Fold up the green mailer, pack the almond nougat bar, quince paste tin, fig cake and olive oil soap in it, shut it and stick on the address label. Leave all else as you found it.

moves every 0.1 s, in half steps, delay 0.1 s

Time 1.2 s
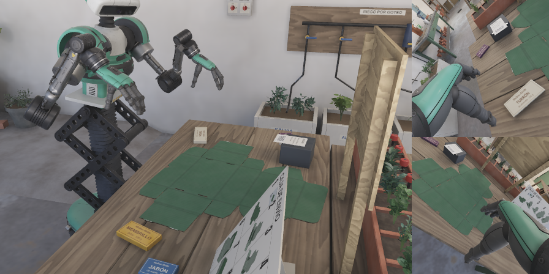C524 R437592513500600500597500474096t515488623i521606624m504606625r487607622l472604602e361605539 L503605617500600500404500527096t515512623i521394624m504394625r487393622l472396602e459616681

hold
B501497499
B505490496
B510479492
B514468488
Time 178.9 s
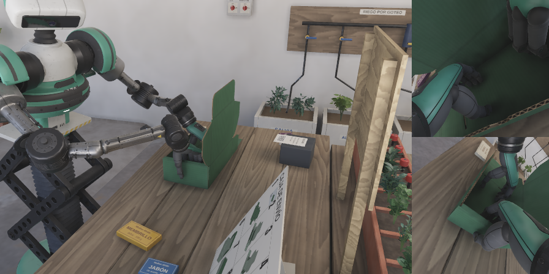C524 R482648507498600495538505592017t515533623i521565625m504566624r487565621l472566609e398602459 L498653543500600500408500539057t515489624i521418625m504416625r487414622l472412609e436618628

Rt500495501i500505501 Lt500502501
Rt500499500i500501500r500501500
Ri500497500 Li500498500
L500514503
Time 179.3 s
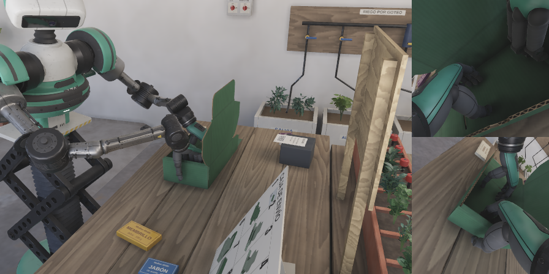C524 R482648507498600495538505592032t515525624i521572626m504571625r487569622l472571609e398602459 L498653543500600500408500538058t515489624i521416625m504416625r487414622l472412609e436618628

hold
hold
Ri499498499
Ri499497499
R503502497
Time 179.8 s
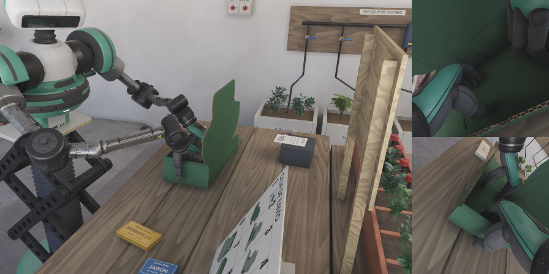C524 R482648506498600495538505592031t515525624i521570626m504571625r487570622l472571609e398602459 L498653543500600500408500538059t515490625i521415625m504416625r487414622l472412609e436618628

hold
Ri500497500
hold
Rm500498501
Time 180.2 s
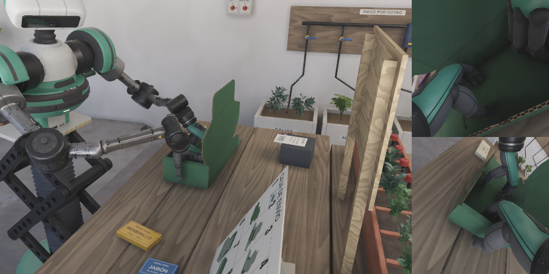C524 R482648506498600495538505592030t515525624i521569625m504571625r487570622l472571609e398602459 L498653543500600500408500538059t515489625i521415625m504416625r487414622l472412609e436618628

Rm500498500
L500510503
L500500503
R501502499 L500488503
R502500487 L500478503
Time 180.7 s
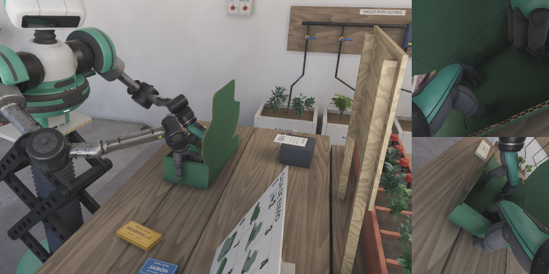C524 R482648506498600495538505592029t515525624i521569626m504569625r487570622l472571609e398602459 L498653543499600500408499538059t515490625i521415625m505416625r487414622l472412609e436618628

R499500476501500499500 L499476501t500501500
R489500463
R478502454503500500500
R471502444 L500500500
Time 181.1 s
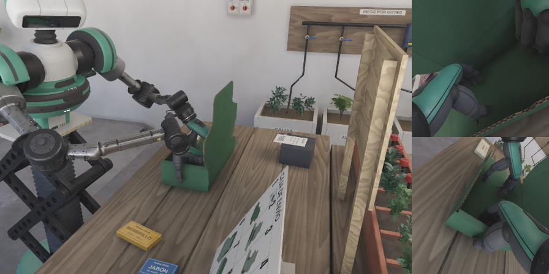C524 R482648502499600496538504592029t515525624i521568625m504569625r487570622l472571609e396602457 L498649544500600500408500538061t515491625i521415625m504415626r487414622l472412609e437617628

R469502441i501500499
R470502443
R473500446e469494468
R477500450t500501500i500501500r500498500l500498500
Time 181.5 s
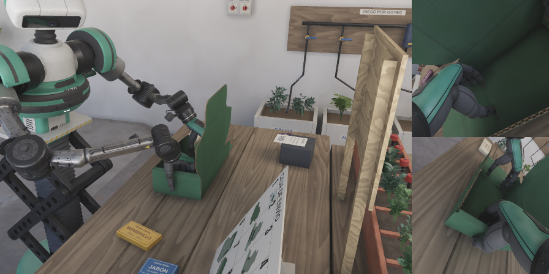C524 R477648492499600497538503592029t515525624i521568625m504569625r487570622l472571609e389603450 L498649544500600500408500538061t515491625i521415625m504415626r487414622l472412609e437617628

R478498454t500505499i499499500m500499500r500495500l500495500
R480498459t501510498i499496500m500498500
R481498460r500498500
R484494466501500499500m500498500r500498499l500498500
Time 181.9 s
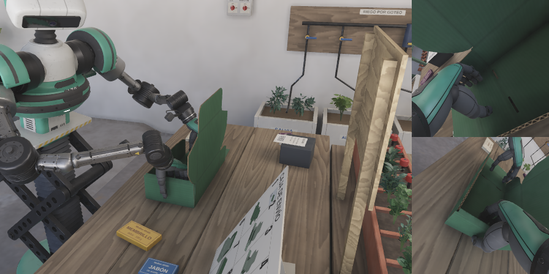C524 R471648480499600497538503592025t515528624i521567625m504568625r487567622l472567609e384602445 L498649544500600500408500538061t515491625i521415625m504415626r487414622l472412609e437617628

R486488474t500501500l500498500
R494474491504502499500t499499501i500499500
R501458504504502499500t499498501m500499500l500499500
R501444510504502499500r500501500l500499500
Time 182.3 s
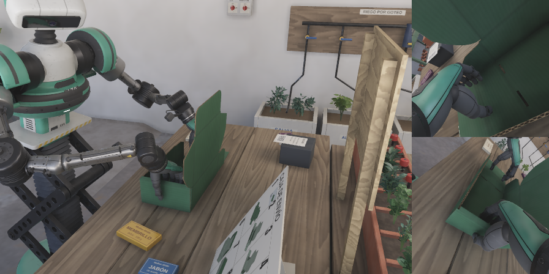C524 R469645475500600498539502592021t516530623i521566625m504567625r487566621l472565609e380602442 L498649544500600500408500538061t515491625i521415625m504415626r487414622l472412609e437617628

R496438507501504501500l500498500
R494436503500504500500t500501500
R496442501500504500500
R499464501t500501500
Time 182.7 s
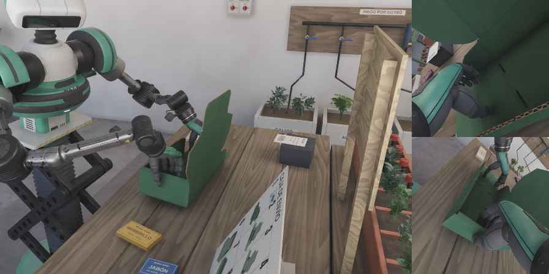C524 R468635477500600500541500591023t515528624i521566625m504567625r487566621l472563609e380598440 L498649544500600500408500538061t515491625i521415625m504415626r487414622l472412609e437617628

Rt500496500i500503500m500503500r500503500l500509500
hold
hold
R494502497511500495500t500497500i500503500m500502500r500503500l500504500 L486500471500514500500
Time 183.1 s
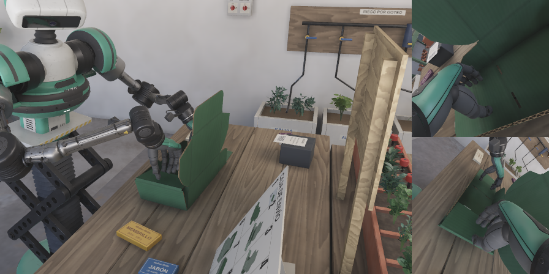C524 R468629477500600500542500591027t515526624i521568625m504568625r487569621l472570609e381597440 L498649544500600500408500538061t515491625i521415625m504415626r487414622l472412609e437617628

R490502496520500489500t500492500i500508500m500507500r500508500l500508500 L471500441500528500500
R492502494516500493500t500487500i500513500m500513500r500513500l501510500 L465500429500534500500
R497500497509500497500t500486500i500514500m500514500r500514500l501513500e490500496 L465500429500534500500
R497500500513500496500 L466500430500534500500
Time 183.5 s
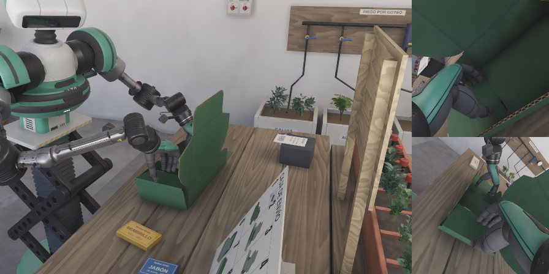C524 R467629476505599509542490590043t515518624i521576625m504576625r487577621l472579610e377599439 L493650534500600501415499552061t515491625i521415625m504415626r487414622l472412609e438618624

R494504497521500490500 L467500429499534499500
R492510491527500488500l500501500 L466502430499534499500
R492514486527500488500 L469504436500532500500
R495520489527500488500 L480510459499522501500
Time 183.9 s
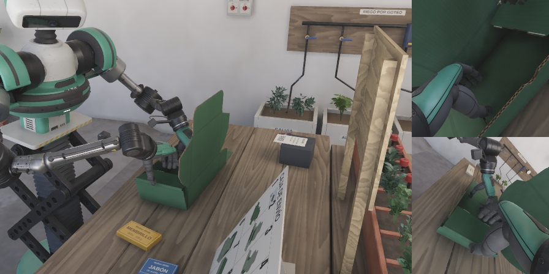C524 R467629477509598520541478589061t515509624i521585625m504585625r487586621l473588610e373602439 L487650522500600501428500569061t515491625i521415625m504415626r487414622l472412609e441620615

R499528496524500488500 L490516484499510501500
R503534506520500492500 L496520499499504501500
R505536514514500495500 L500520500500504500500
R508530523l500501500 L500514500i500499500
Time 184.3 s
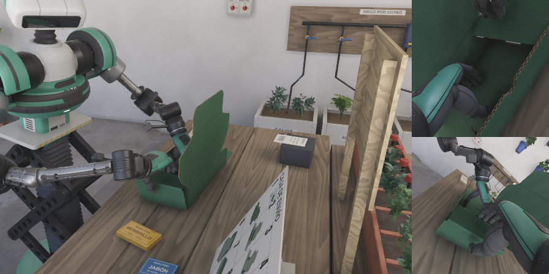C524 R466635476518590539538457582062t515508624i521585625m504585625r487586621l473588610e369608441 L483653514500600501438499579061t515491625i521415625m504415625r487414622l472412609e441620612

R512524527497500500500 Lt500500499m500498500
R514514526491500503500l500500499
R514510523487500507500
R510508519481500510500 Lm500497501
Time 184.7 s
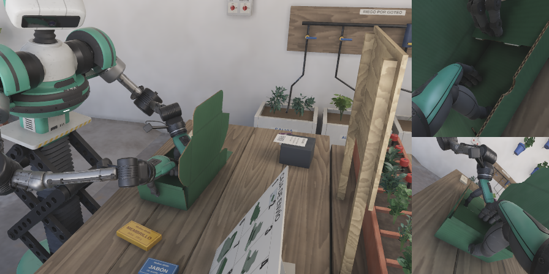C524 R468640481519590539538457582063t515507624i521585625m504586625r487586621l473588610e371610444 L483653514500600500439500580062t515493624i521415625m504416625r487414622l472412609e441620612

R507506513476500509500l500500499
R506508509474500511500l500500499 Lt499499501
R506508506474500511500l500500499 Lm500496501
R504504504483500508500t501502500l499505498e514482495 Li499500501
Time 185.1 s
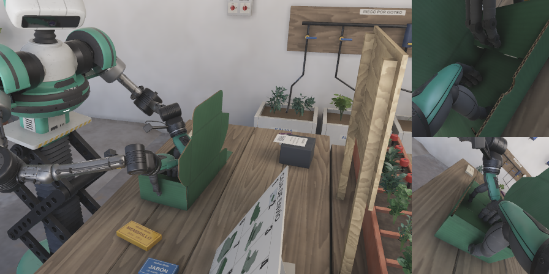C524 R469641483513596527540471587063t515507624i521585625m504585625r487586621l474583611e375607444 L483653514500600500439500580062t515493624i521415625m504416625r487414622l472412609e441620612

Lm500496501
R501500499 L500512503500500500500t500499500
Rt500503500
R501502499t500502500i500496500m500497500r500497500
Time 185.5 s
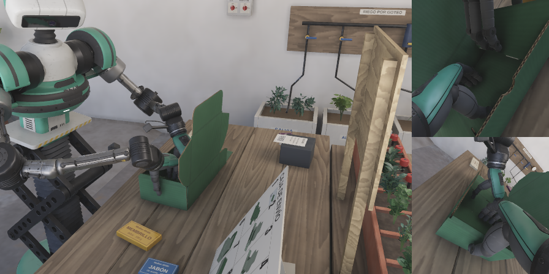C524 R469642483508598517541481589063t515507624i521585625m504585625r487586621l474584611e377605443 L483653514500600500440500580063t515492625i521415626m504414625r487414622l472412609e441620612

R500508500491500503500t500501500i500491500m500492500r500491500l499498499 Li501500499
R500514500483500508500i500487500m500488500r500488500l499495499
R501518499477500511500i500488500m500488500r500488500
R501518499476500512500t500509500i500499500m500501500r500497500l499496499
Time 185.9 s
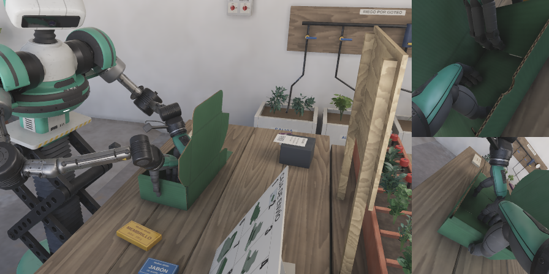C524 R469644483506599511541487590055t515508624i521577625m504578625r487578621l473581610e378604443 L483653514500600500440500580063t515492624i521415625m504414625r487414622l472412609e441620612

R500516494474500511500
R499512493479500510500t500511500i500499500m500501500r501500500l500496500
R499508496486500505500r500496500l500496500
Rt500506500i500496500m500496500l500495500
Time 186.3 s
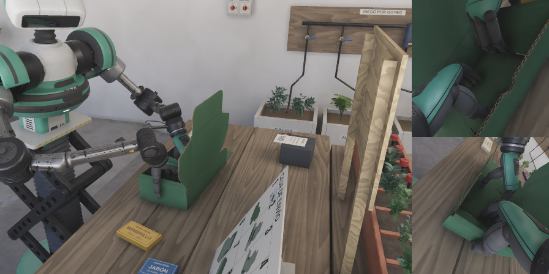C524 R469647482498600495542506591045t515517624i521575625m504577625r487574621l472576609e382602444 L483653514500600500440500580063t515492624i521415625m504414625r487414622l472412609e441620612

Rt500507499i500494499m500496499r500495500l500495500 Lm500498501
Rt501508499i500494499m500495499r500496500l500496500
Rt501509498i500494499m500496499r500496500l500497500
Rt501511498i500495500m500496500l500497500
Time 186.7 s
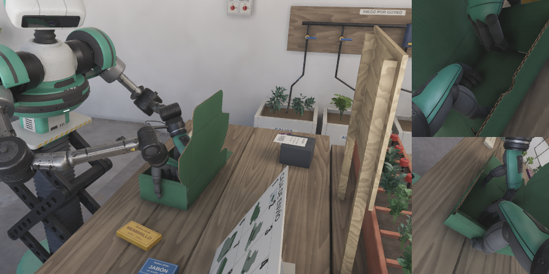C524 R468648481497600492542509591036t515521624i521571625m504573625r487569621l472571609e382602444 L483653514500600500440500580063t515492624i521415625m504414625r487414622l472412609e441620612

Rt501512498i500495500m500497500r500497500 Lt501498500
R501498501t501513498i500494499m500497500l500498500
Rt501514497i500494498m500496499r500497500l500497500
Rt501515497i500493499m500496500r500497500l500497500
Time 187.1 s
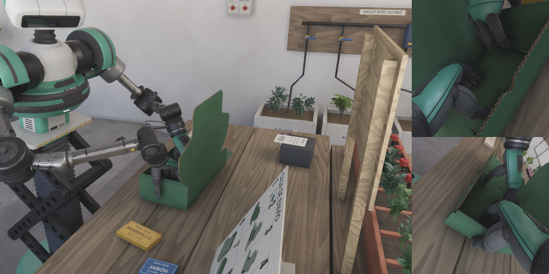C524 R468648481497600492542509590028t515524624i521566625m504567624r487565622l472567609e382602443 L483653514500600500440500580063t515492624i521415625m504414625r487414622l472412609e441620612

Rt501512498i500496500
Rt501507499i500500501m500500501
Ri500502500 Lt501497500
R500504500509500497500t501517495i500496498m500499499
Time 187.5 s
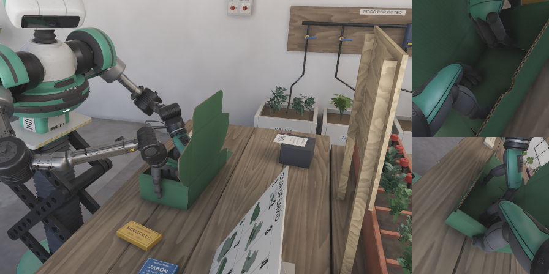C524 R468647480497600492542509590023t515525624i521563625m504564625r487562621l472564609e382602443 L483653514501600500440500580063t515492624i521415625m504414625r487414622l472412609e441620612

R497512491519500493500t502522493i500493497m500497498
R495518486524500491500t502524493i499491498m500495499r500498500l501498500
R495520486524500488500t502521493i499491498m500496499r500497500l501497500
R497518491517500492500i499492498m500497500
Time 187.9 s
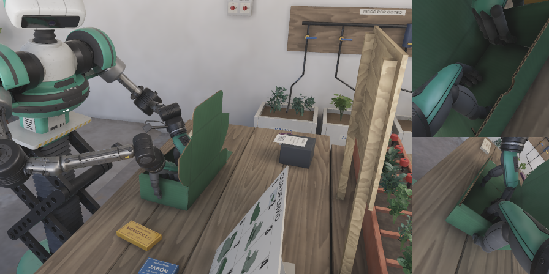C524 R467649479501600502542498591013t516533622i521559623m504561623r487562622l472564609e378604443 L483653514501600500440500580063t515492624i521415625m504414625r487414622l472412609e441620612

Rt502516495i500491497m500497499r500497500l500497500
Ri500490497m500496499
Rt502516495i500489497m500496499r500497500l500498500
Rt502518494i499488496m500495499l500498500 Lm500499501
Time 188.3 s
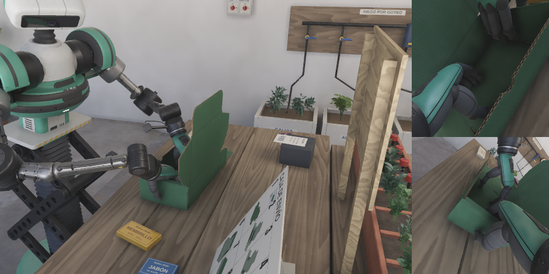C524 R467649477505599509542490590004t516538621i521557623m504558623r487558622l473560609e375605442 L483653514501600500440500580062t515492624i521415625m504414625r487414622l472412609e441620612

Rt502519493r501495498
R501514504t502520492i499487495m500495498r501495498
R501520501t502521491l500498499 Lt501498501
R501524501501500501500t502522490i500487494m501495497
R501528501t502523490i500486494m501494497
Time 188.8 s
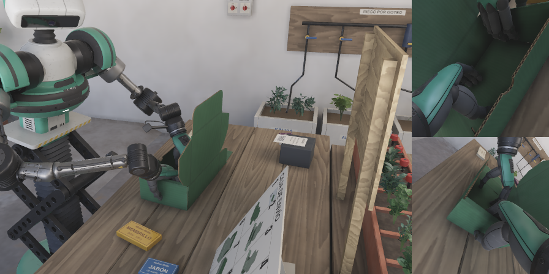C524 R467649478505599509542489590003t516538621i520556624m504557623r488557622l472558609e375605442 L483653514501600500440501580062t515491625i521415625m504414626r487414622l472412609e441620612

R500530503t503525488m500495498 Lm499500500
Lm500501500
Lt502499500
Lt502500500
hold
Lm500501500
Lt502500500
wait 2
Lm500502500
Lt502500500
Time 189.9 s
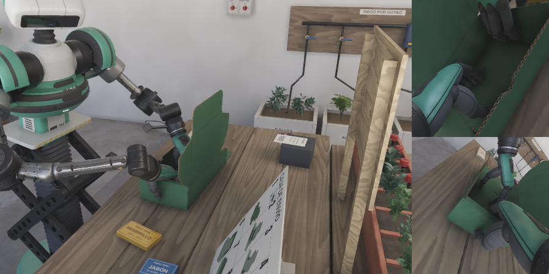C524 R467650477506599510541489590003t516538621i522556624m504557623r488557622l472558609e375605442 L483653514500600500440500580062t515492624i521415625m504414625r487414622l472412609e441620612

hold
Lm501502500
hold
Lt502500500
Lm500502500
hold
hold
Lt502501500
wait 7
Lm499502500
hold
hold
L501512501
hold
Lm500501501
hold
Lt503501501
Rt502522491i498487495
R500528503t501511496i499494498m500498499r500498499l500499500
R501526501t500499500i501500500m500501500r500501500l500501500 Lm501500500
Ri501501500
Rt500499500i501502500m500502500r500502500l500502500
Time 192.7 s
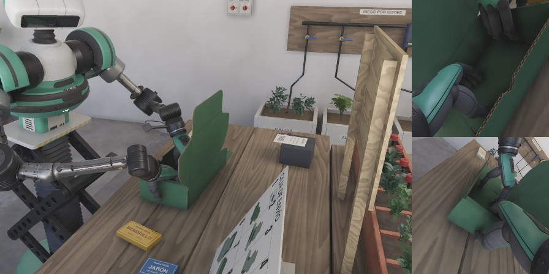C524 R467651478505599509541489590005t516537621i521557624m504557623r488557622l472558609e375606443 L483653514500600500440500580062t515492625i521415625m504415626r487414622l472412609e441620612

Rt500499500i500502500m500502500r500503500l500503500 Lm500499500
Rt500498500i500504500m500504500r500504500l500504500 Lt501500500
Rt500498500 Lm499498501
Rt501498500i500502500
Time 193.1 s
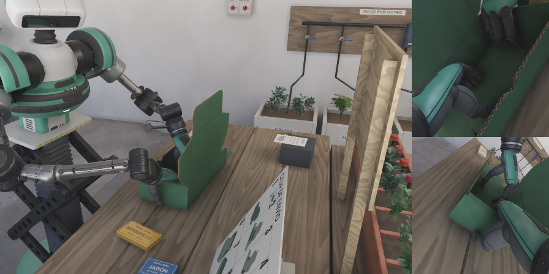C524 R467653478505599509542489590011t515534622i522560624m504561623r488561622l472562609e375606443 L484653514500600500440500580062t516492625i521415625m505416625r487414622l472412609e441620612

R500500500
Rt500498501i499503501m500502502r500499500l500499500 Lm499497500
R500500497504500499500t499498503i499498501m500499502r500495500l500495500 Lt501500499
R500498497510500496500m500497501r500499500
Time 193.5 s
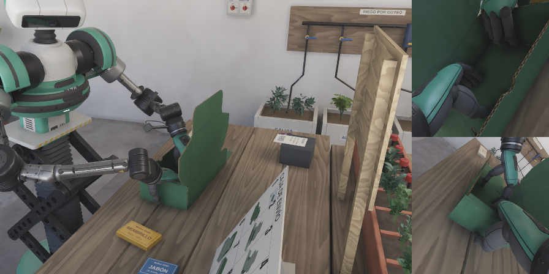C524 R467652478505599509542489590015t516533622i522563625m504563624r488563622l472563609e375606443 L484653514500600500440500580062t516492625i521415625m504416625r487414622l472412609e441620612

R500498497511500495500t499501501i500495500m500495500l500499500 Lt501500500
R501498496513500493500t500504500i500494500m500495500l500502500 Lm500497501
R501500496510500496500t500505500i500494500m500495500 Lt501499500
Ri500499500m501500500
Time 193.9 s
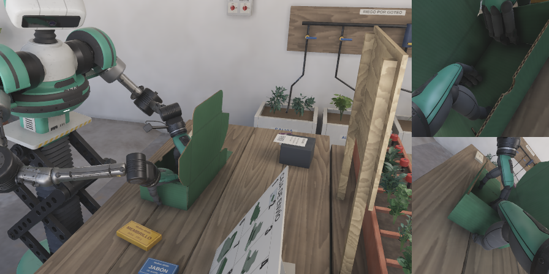C524 R467652478508598517541481589013t515532624i521560626m504560626r488561622l472561609e373608443 L483653514500600500440500580063t515492624i521415625m504415625r487414622l472412609e441620612

Rt500501499i500497499m500499499r500499500l500499500 Lt500499500
Rt500506498i500495498m500498499
Rt501511496i499492497m500496498r500498499 Lt500499501
R501506499t501512496r500498499l500498500 Lm500497502
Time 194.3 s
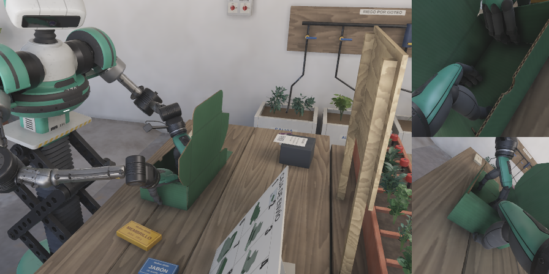C524 R467652478509598519540480589009t515534624i521557626m504558625r488561622l472562609e373608443 L483653514500600500440500580063t515492624i521415625m504415625r487414622l472412609e441620612

R500510500
R500516500
R500520497m500499500l501498499 Lm500497501
R500522497
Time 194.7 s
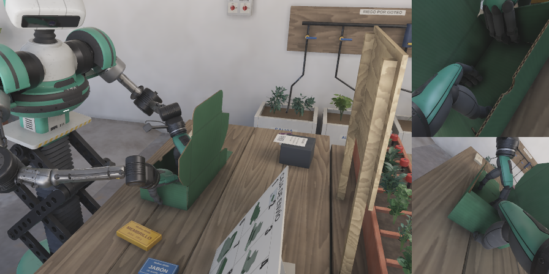C524 R467652478509598518540480589005t515535623i520555625m504556624r488559621l472561609e373608444 L483653514501600500440500580062t515492625i521415625m504415626r487414622l472412609e441620612

Rl501499500
Rl500501500
hold
Rl501500500
R499522499503502503500 L500512500m500498500
R499526499501502504500 L501510499
R497530500500502506500 L501508499t500501500
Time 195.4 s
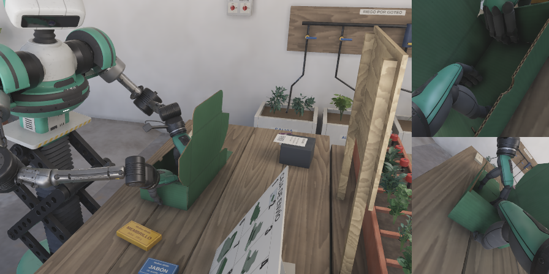C524 R467653478510598517540480590005t516536623i520555625m504556625r488559621l472562609e373608444 L483653514501600500439500580062t515491625i521415625m504414626r487414622l472412609e441620612

R499532501499502504500 L501506499m501498500
R499530501500502506500 L501504499
hold
L503504500
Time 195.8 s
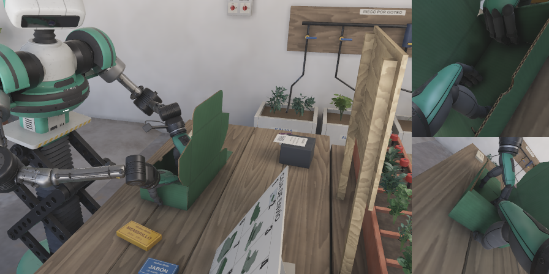C524 R467653478509598515540482590005t516536623i520556625m504557625r488559621l473561609e374608444 L483653514500600500439500580062t515491625i521415625m504413625r487414622l472412609e441620612

R497530500 Lm500500501
Lt500501499m500501500
R497530500506502503500
R499530499511502500500
Lm500502500
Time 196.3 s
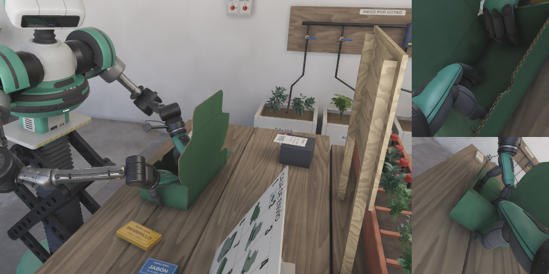C524 R467653478510598517540481590005t516536623i520556625m504557625r488559621l473561609e374608444 L483653514500600500440500580064t515492624i521415625m504412625r487414622l472412609e441620612

R499530499507502502500 Lt500500501
Ri500494498m500498499 Lm499503500
hold
hold
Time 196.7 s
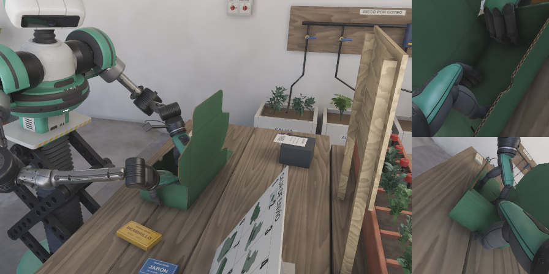C524 R467653478510598518539479590005t516536623i521555625m504556624r488559621l473562609e373608444 L483653514500600500439500580062t515491624i521415625m504414625r487414622l472412609e441620612

hold
Lm500499500
hold
Lt500502500m501499500
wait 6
Lt500503499
hold
Lm499500500
Lt500502500
hold
Lt500501501
Lt500500501m500500501
hold
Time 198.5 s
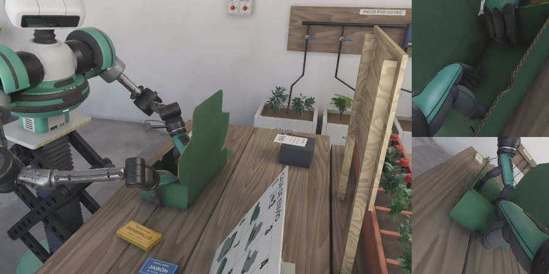C524 R467653478510598518540479589005t516536623i521555625m504556624r488559621l473562609e373608444 L483653514500600500440500580063t515493624i521415625m504414625r487414622l472412609e441620612

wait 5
Lt500500499
hold
Lm501500500
Lt500499500
hold
hold
hold
hold
Lt500499501m500501500
hold
hold
hold
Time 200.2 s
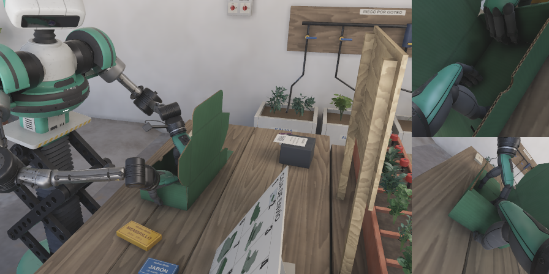C524 R467653478510598518540479590005t516536623i521555625m504556624r488559621l473562609e373608444 L483653514500600500439500580062t515492625i521415625m504415625r487414622l472412609e441620612

hold
hold
Lm499500500
hold
Lt500501500
Lm500499500
hold
Lt500501499
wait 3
R497530500
hold
Lm501499500
hold
Lt500500501
Lm500500501
hold
hold
